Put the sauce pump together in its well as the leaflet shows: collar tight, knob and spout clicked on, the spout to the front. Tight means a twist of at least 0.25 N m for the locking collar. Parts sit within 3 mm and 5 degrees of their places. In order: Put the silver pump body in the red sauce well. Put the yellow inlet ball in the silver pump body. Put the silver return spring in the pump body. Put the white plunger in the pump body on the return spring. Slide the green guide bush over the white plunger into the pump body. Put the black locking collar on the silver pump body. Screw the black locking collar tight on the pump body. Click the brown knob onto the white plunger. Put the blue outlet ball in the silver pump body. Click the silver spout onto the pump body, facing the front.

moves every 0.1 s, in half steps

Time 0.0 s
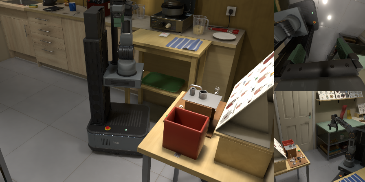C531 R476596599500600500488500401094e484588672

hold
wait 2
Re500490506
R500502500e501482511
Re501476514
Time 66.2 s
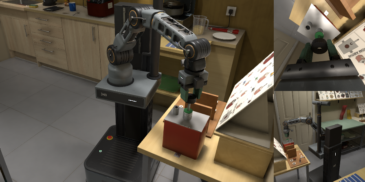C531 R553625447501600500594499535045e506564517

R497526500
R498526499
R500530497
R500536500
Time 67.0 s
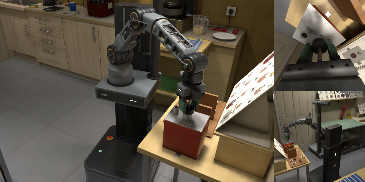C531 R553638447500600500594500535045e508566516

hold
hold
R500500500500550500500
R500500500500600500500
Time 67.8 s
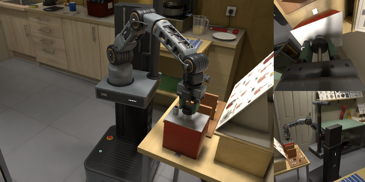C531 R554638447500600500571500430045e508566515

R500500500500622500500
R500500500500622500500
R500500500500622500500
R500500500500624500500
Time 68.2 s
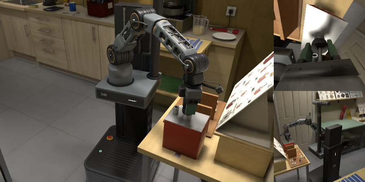C531 R554638447500600500490500400045e508566515

R500500500500622500500
R500500500500622500500
R500500500500622500500
R498500499500624500500
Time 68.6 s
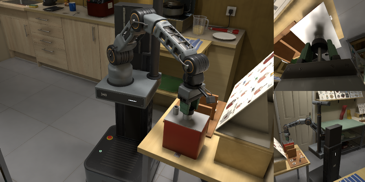C531 R553639447500600500422500437045e508567515

R498500499500622500500
R500500500500622500500
R500500500500622500500
R500500500500622500500
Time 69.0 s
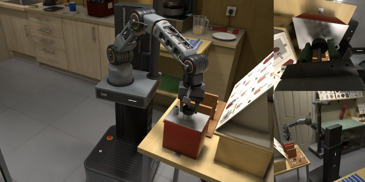C531 R553639447500600500405500532045e508567515

R499500502500622500500
R499500502500622500500
R499500502500622500500
R499500502500622500500
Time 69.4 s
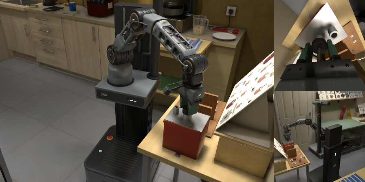C531 R553639447500600500466500594045e508566515

R499500502500622500500
R500500500500622500500
R500500500500622500500
R500500500500614500500
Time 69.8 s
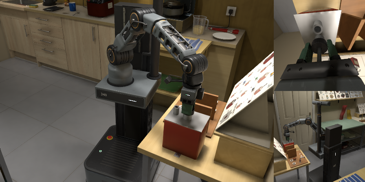C531 R553639447500600500551500586045e508566515

R500500500500572500500
R500500500500526500500
hold
hold
R500500500500502500514
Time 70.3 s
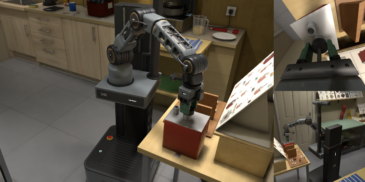C531 R553639447500600500568500573045e508566515

R500500500500502500511
hold
hold
hold
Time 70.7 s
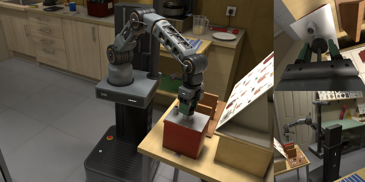C531 R553639447500600500569500572056e508566515

hold
R500500500500492500500
R500498500500454500500
R500496500500412500500
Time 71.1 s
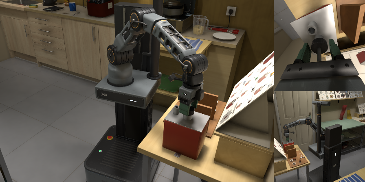C531 R553639447500600500559500581056e508566515

R500498500500390500500
R500500500500388500500
R501500498500388500500
R501500498500386500500
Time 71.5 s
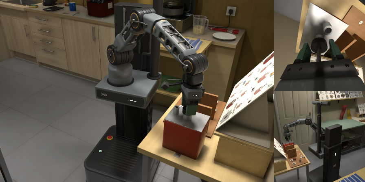C531 R553639447500600500481500598056e508566515

R500500500500386500500
R500500500500386500500
R500498500500388500500
R500498500500388500500
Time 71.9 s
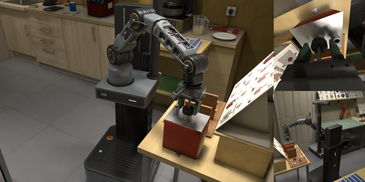C531 R553639447500600500415500552056e508567515

R500498500500386500500
R499500502500386500500
R500500500500388500500
R500500500500388500500
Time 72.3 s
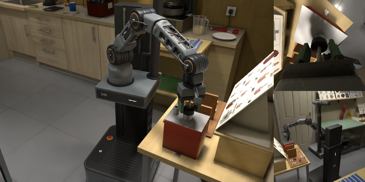C531 R553638447500600500404500472056e508566515

R500500500500386500500
R500500500500386500500
R500500500500386500500
R500500500500388500500
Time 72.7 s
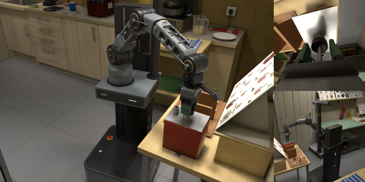C531 R554639447500600500457500410056e508566515

R498500499500388500500
R498498499500386500500
R498500499500386500500
R500500500500388500500
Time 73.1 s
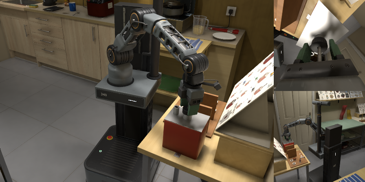C531 R553638447500600500537500407056e508566515

R500500500500388500500
R500500500500388500500
R500500500500386500500
R500500500500386500500
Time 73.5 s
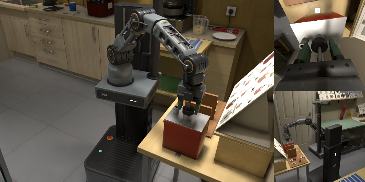C531 R553639447500600500594500465056e508567515

R502500501500386500500
R500500500500394500482
R499500502500432500500
hold
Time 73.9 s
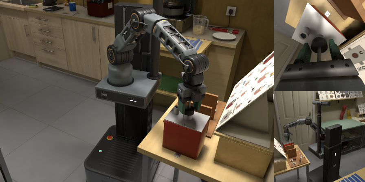C531 R553639447500600500594500534051e508567515

hold
hold
hold
hold
R500500500500500500490
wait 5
R500500500500550500500
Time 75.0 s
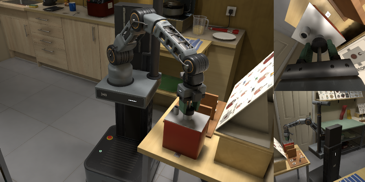C531 R553639447500600500594500535045e508567515

R500500500500600500500
R500500500500620500500
R500500500500620500500
R500500500500622500500
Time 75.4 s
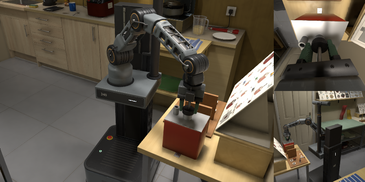C531 R554639447500600500591500458046e508567515

R500500500500622500500
R500500500500622500500
R500500500500622500500
R500500500500622500500
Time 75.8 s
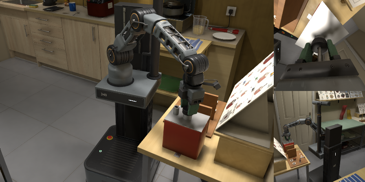C531 R554639447500600500523500403046e508567515

R500500500500622500500
R499500502500624500500
R499500502500622500500
R499500502500622500500
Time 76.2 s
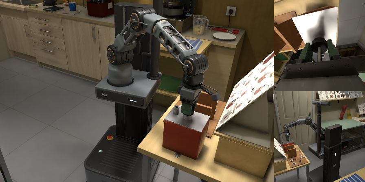C531 R553639447500600500439500421046e508567515

R500500500500622500500
R500498500500622500500
R500498500500622500500
R500498500500622500500
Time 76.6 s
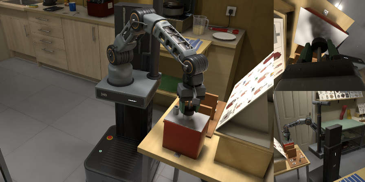C531 R553639447500600500400500499046e508566515

R500498500500622500500
R500500500500624500500
R500500500500622500500
R502500501500622500500
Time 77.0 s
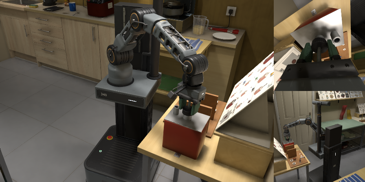C531 R553639447500600500436500577045e508566515

R502500501500622500500
R502500501500622500500
R502500501501624498500
R500500500501622498500
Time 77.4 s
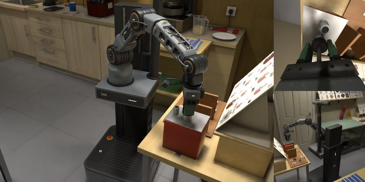C531 R553639447500600500521500598046e508566515

R500500500500614500500
R500500500500572500500
R500500500500528500500
hold
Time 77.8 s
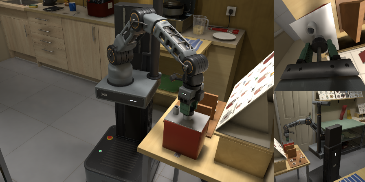C531 R553639447500600500569500573046e508566515

hold
R500500500500500500514
R500500500500500500511
hold
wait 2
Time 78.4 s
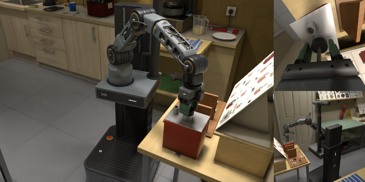C531 R553639447500600500569500572056e508566515

hold
R500498500500492500500
R500496500500454500500
R500496500500412500500
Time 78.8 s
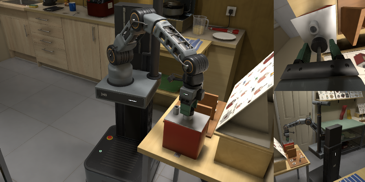C531 R553639447500600500558500581057e508566515

R500496500500390500500
R500498500500386500500
R500498500502388501500
R500500500502388501500
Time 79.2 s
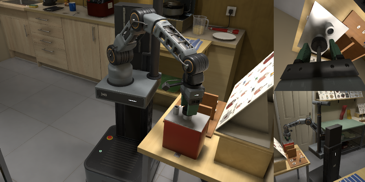C531 R553638447500600500471500596057e508566515

R500500500500386500500
R500500500500386500500
R500498500500386500500
R500500500500388500500
